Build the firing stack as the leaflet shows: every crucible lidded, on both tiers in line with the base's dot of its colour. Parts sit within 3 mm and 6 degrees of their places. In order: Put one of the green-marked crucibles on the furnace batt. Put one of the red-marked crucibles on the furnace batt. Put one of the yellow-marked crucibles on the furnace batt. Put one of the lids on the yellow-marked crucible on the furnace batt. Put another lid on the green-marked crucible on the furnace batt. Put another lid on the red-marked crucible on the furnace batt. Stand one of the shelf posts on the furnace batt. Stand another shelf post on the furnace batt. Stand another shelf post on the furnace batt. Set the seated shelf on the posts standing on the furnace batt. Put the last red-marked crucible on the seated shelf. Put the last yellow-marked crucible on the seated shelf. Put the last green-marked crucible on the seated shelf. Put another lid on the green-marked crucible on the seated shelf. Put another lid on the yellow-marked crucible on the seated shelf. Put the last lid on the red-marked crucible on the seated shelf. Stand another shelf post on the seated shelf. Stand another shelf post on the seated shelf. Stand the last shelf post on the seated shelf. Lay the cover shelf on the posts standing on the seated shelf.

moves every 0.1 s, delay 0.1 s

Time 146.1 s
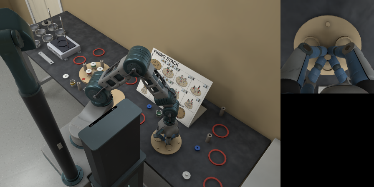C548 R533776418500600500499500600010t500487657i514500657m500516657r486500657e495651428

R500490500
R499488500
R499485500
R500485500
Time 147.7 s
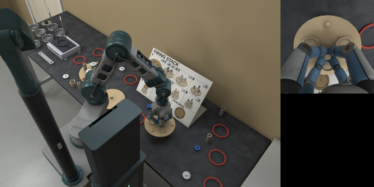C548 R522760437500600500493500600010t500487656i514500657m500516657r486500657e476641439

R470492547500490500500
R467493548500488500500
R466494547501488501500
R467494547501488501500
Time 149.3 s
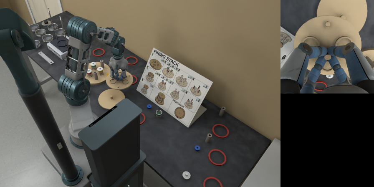C548 R464752514499600500431499573010t500487656i514500657m500516657r485500657e437639465

R459494541500488500500
R458493540501489500500
R458493538501490500500
R456493537501491501500
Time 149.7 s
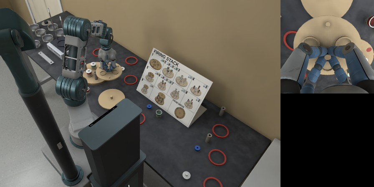C548 R446750531500600500420500560010t500487656i514500657m500516657r485500657e430643473

R455493537501492501500
R456493536501494500500
R460497532501496500500
R466503526
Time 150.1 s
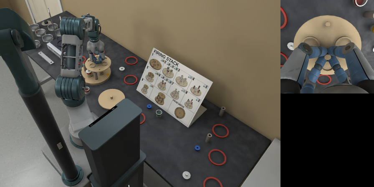C548 R427747546500600500414500552010t500487656i514500657m500516657r485500657e422648481

R479507517500499501500
R490509509
R498506503501500500500t500511494r521500487
hold
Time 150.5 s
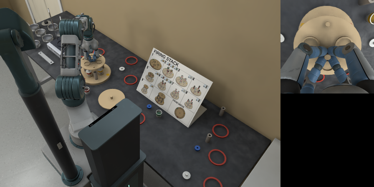C548 R419751553499600500414499550010t500487656i514500657m500516657r485500657e418654488

hold
hold
hold
hold
R501504498
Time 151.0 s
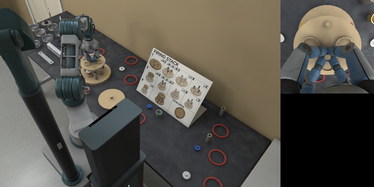C548 R419751553499600501414499550010t500487656i514500657m500516657r485500657e418654488

R502509497
R502512498
R501511500501499500500e499506504
R500510501e497507503
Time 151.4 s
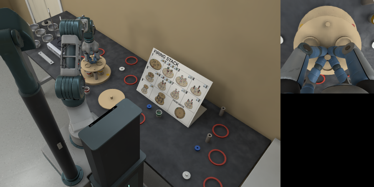C548 R420754552499600501414499550010t500487656i514500657m500516657r485500657e418655488

R499507501
hold
hold
hold
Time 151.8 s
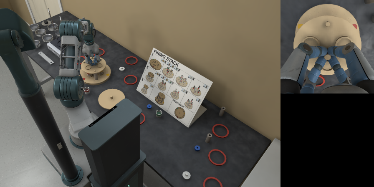C548 R420758553499600502413499550010t500487656i514500657m500516657r485500657e417657489

R500499499
R500500499t500508496i485500492m500485492r516500491
Rt500503498i495500497m500495497r506500497
Rt500499500i501500500m500501500r499500500
Rt500497500i503500500m500503500r497500500
R500500500t500495500i505500500m500505500r495500500
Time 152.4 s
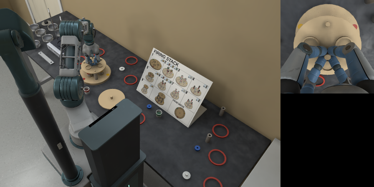C548 R420758553499600502413499550012t500486657i515500657m500517657r484500658e417657489

Rt500482500i518500500m500517500r483500499
Rt500478501i521500500m500520500r479500500
Rm500516500r483500500
Rt500485501i516500501m500508500r491500500
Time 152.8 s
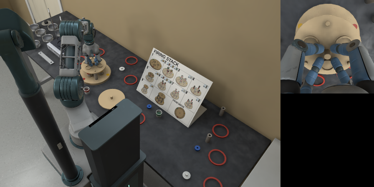C548 R419758553499600502413498550037t500474656i525500656m500530658r471500657e417657489

Rt500490501i510500501
R501500500t500497500i509500501
R500493499t500502500i508500502
R500484499t500504500
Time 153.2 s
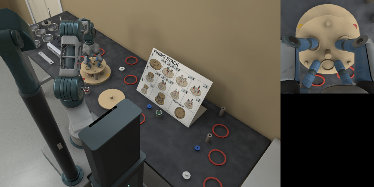C548 R420758553499600501413499550060t500459657i538500656m500537657r462500657e417657489

R500477496500501500500i498500500
R499475491500502500500i496500500
R496481481499507500500i495500500
R494489471499511500500
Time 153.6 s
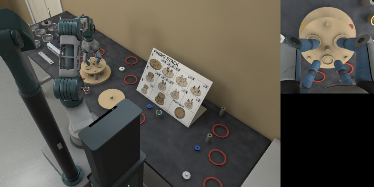C548 R420749551499600502414498551056t500462657i541500658m500537657r462500657e417652485

R494496467499515500500
R495501466499518500500
R495504466499519500500
R494505466499519500500
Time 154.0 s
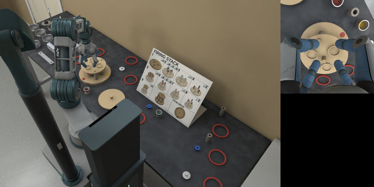C548 R417747538499600501427499568056t500463657i538500658m500537657r462500657e414645475

R494506466499519500500
R494508467499519500500
R493510468499519500500
R493512469499519500500
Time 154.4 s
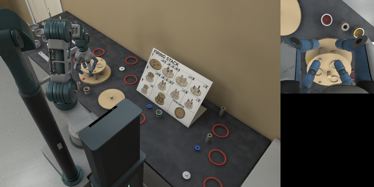C548 R415750523499600501449499586056t500463657i538500658m500537657r462500657e411641466

R495519472499516500500
R496525476500513499500
R497528483499508499500
R498524491
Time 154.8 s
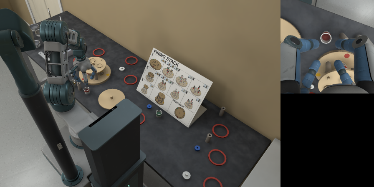C548 R413756512500600500469500595056t500463657i538500658m500537657r462500657e408640462

R499515496
hold
hold
hold
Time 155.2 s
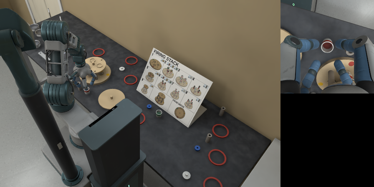C548 R412765509500600499473501596056t500463657i538500658m500537657r462500657e408642465

R501507501
R501514501
R501521501
R501524501501500500500
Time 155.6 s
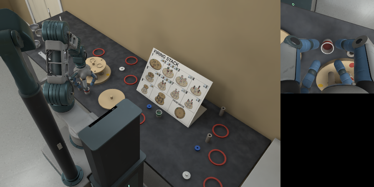C548 R412767509500600499473501596056t500463657i538500658m500537657r462500657e408644467

R500521500
R499515499
R499507500
hold
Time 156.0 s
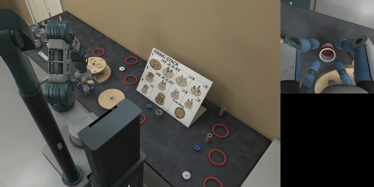C548 R412776509500600500473500596056t500463657i538500658m500537657r462500657e409648474

hold
hold
Rt500505500i494500500m500495500r505500500
hold
Rt500505500m500495500r505500500
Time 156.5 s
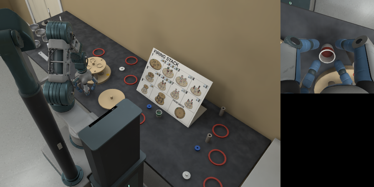C548 R412777509500600500473500596055t500463657i537500658m500537657r463500657e409648474

Rt500505500i494500500m500495500r505500500
Rt500505500i494500500m500495500r505500500
Rt500505500i494500500m500495500r505500500
Rt500505500i494500500m500495500r505500500
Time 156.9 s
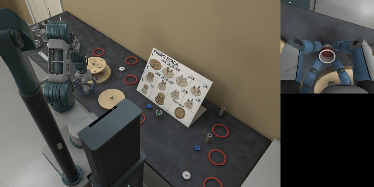C548 R412777509500600500473500596041t500470657i530500658m500530657r469500657e409648474

Rt500505500i494500500m500495500r505500500
Rt500505500i494500500m500495500r505500500
Rt500502500i497500500m500495500r505500500
R500497499t500502499i496500498m500497499r503500499
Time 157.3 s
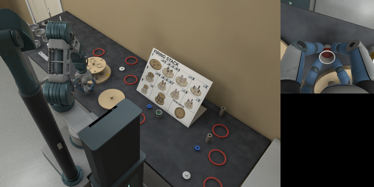C548 R412777509500600500473500596032t500475658i524500658m500526658r474500658e409648474

R500490499t500505498i491500496m500492497r507500497
R500480501t500508496i487500493m500488494r512500494
R499469505500501501500t500508496i487500494m500487494
R499462513500504501500m500488494
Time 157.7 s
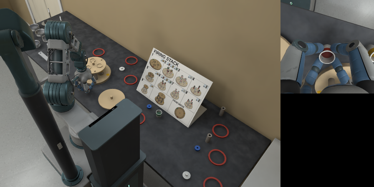C548 R412772509500600500473500596030t500476657i523500658m500525658r475500658e409646471

R500461523499507500500
R500464533499508500500
R500468541500510500500
R500471544500510500500
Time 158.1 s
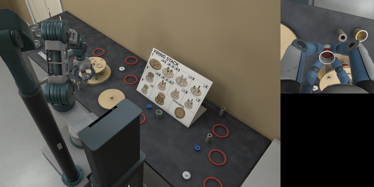C548 R412758516500600500480500598029t500476657i523500657m500524657r476500657e408642465

R500474546500510500500
R500480544500509500500
R501488540500507500500
R501497530
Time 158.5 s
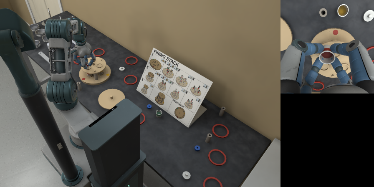C548 R412745537500600500496500600029t500476657i523500657m500524657r476500657e410645473

R501505519
R500507509t500504499i491500497m500492497r508500497
R500504503
R500501500501501500500
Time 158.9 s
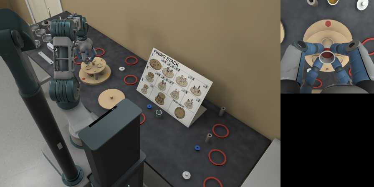C548 R412746546500600499499501600029t500476657i523500657m500524657r476500657e411650480

Rt500505498i491500496
R500500500
R499503499
R498509498
